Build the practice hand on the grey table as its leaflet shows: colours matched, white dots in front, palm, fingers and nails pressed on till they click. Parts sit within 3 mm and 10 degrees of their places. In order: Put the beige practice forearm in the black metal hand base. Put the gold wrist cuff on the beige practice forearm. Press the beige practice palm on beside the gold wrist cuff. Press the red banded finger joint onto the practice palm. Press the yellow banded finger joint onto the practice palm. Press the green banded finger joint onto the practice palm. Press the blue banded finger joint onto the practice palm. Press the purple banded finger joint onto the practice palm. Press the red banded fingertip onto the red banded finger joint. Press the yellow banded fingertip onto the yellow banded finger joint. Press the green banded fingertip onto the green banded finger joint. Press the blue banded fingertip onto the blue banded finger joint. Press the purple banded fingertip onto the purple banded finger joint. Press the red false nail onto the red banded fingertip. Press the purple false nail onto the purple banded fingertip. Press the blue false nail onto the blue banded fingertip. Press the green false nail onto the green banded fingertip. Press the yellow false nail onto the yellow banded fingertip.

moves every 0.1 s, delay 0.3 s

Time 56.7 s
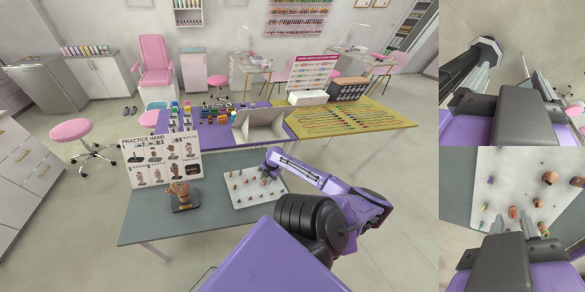C545 R570685366498600497427500569038e607606295 L380610199500600503424499565094e413588132 E458545

hold
R500504501
hold
R500501500
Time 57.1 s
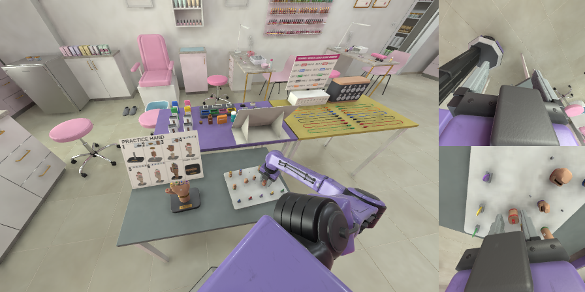C545 R571692366498600497426500568038e605609296 L380610199500600503424499565094e413588132 E458545

hold
hold
R500500500500500500462
hold
R500500500
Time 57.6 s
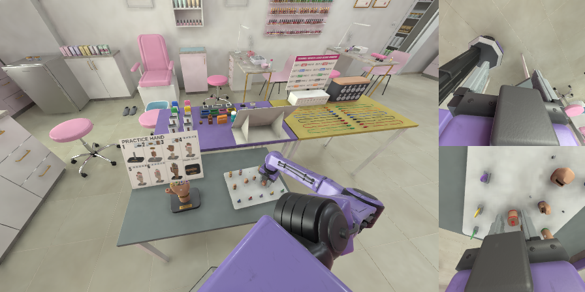C545 R571693366498600497427500568038e605610296 L380610199500600503424499565094e413588132 E458545

hold
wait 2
R499494500
R498483500
R491471498500501500500e506491498
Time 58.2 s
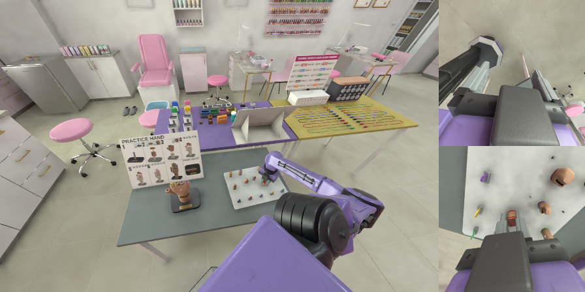C545 R571693366498600497427500568020e605610296 L380610199500600503424499565094e413588132 E458545

R481463496500502500500e505490501
R469459494500504500500e504488506
R460459493500505500500e502485514
R454461492499506500500e499484521
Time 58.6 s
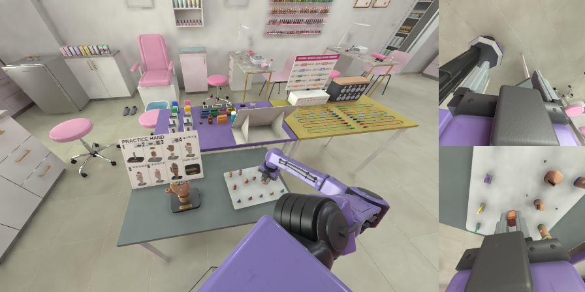C545 R569686366497600498427500568020e606607296 L380610199500600503424499565094e413588132 E458545

R450464491499507500500e496483527
R448466489499507500500e493481531
R447468487500507500500e490478535
R447468487500507500500e486473539
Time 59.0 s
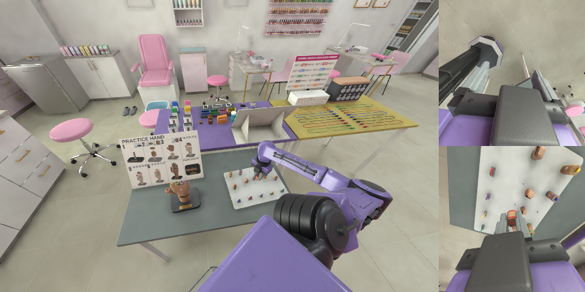C545 R555671363498600498432500573020e607603299 L380610199500600503424499565094e413588132 E458545

R446468488499508500500e482467543
R445469489499508501500e474457547
R444470490500508501500
R443472489500507501500
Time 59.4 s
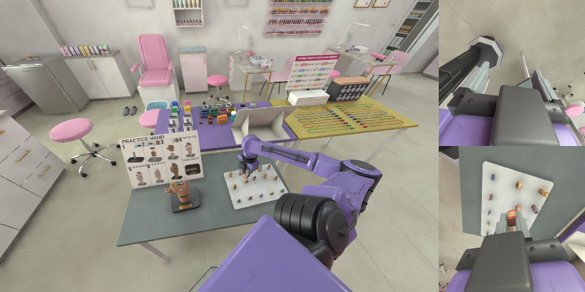C545 R535659358498600499438500579020e604595312 L380610199500600503424498565094e413588132 E458545

R443472488500507501500
R443473488500508501500
R442474489499508501500
R442476490499508501500e441459518
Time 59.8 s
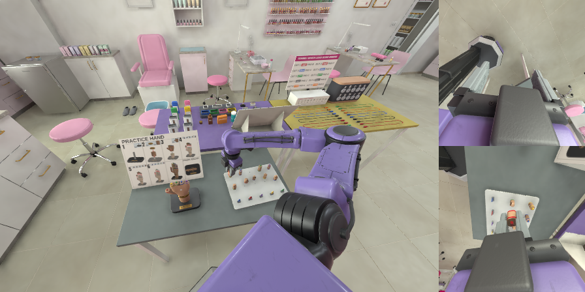C545 R515649354498600499446500584020e592576329 L380610199500600503424499565094e413588132 E458545

R441478489500508501500e441467513
R441479488500508501500e442473508
R441480488500508501500e443477504
R440481488500508501500e443481500
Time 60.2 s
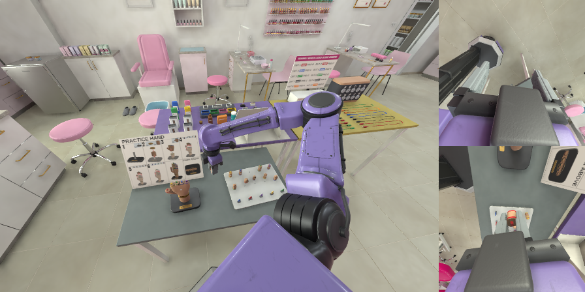C545 R494639350498600498455500589020e572556339 L380610199500600503424498565094e413588132 E458545

R439482487500509501500e443483496
R438484487500509501500e442488493
R437486487500509501500e443493491
R439494488500508501500
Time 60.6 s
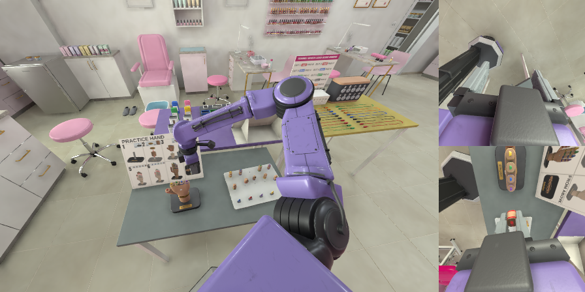C545 R473632345498600499464500593020e550547341 L380610199500600503424498565094e413588132 E458545

R443504489500507501500
R455517492500506502500
R473530496
R489536499
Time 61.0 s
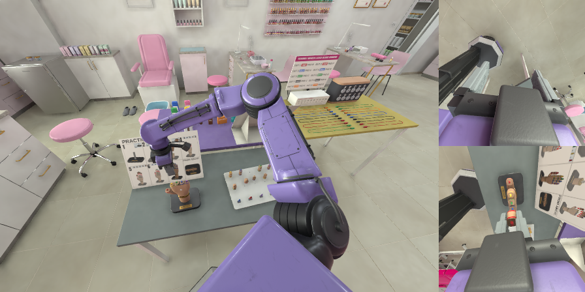C545 R451629340498600499475501597020e528544338 L380610199500600503424499565094e413588132 E458545

R498536500e491518503
R501530501e493516503
R501525500e495514503
R500519500e496511502
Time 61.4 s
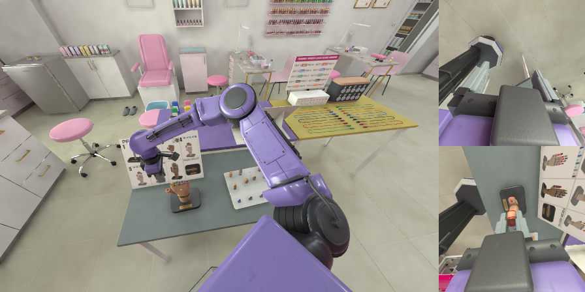C545 R441640338497600499478501598020e516549336 L380610199500600503424499565094e413588132 E458545

R500515500
R500513501
R501510501
R500508500
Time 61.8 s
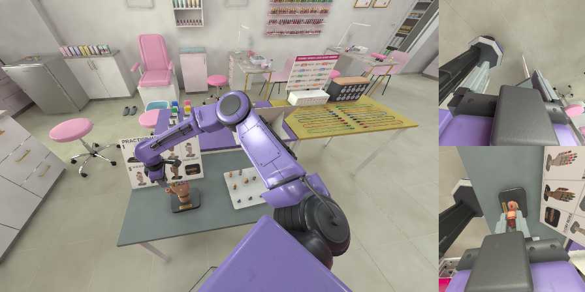C545 R441649337497600499479500598020e514554337 L380610199500600503424499565094e413588132 E458545

R500505500
R500503500
hold
hold
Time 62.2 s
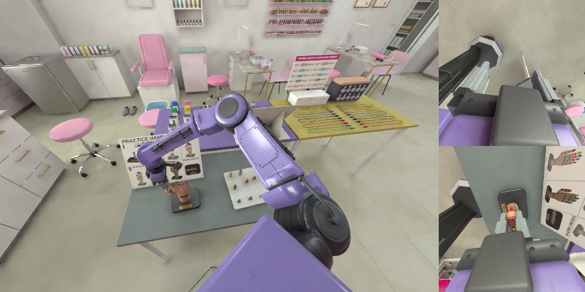C545 R441652338497600499479500598020e512556337 L380610199500600503424499565094e413588132 E458545

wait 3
R500501500
R500503499
R501505498
R500506498
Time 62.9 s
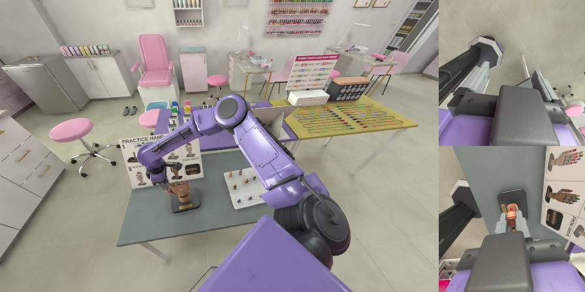C545 R441653338497600499479500598020e512557337 L380610199500600503424499565094e413588132 E458545

R500506499
R500506500
R500506500
R500506500
